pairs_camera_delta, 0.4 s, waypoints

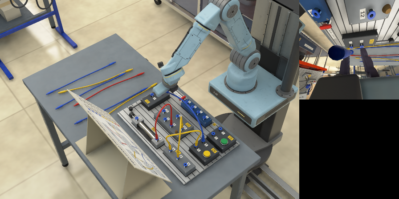R 81 -45 1747, -6 37 93, -79 55 -27, 26. Base. Camera 1398, -5 -67 -74

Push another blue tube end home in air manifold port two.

position x=+1 y=+1 z=+0 rotation rx=+0.0 ry=-0.1 rz=+0.0 grip=-26 | base forward=+0 left=+0 turn_left=+0.0
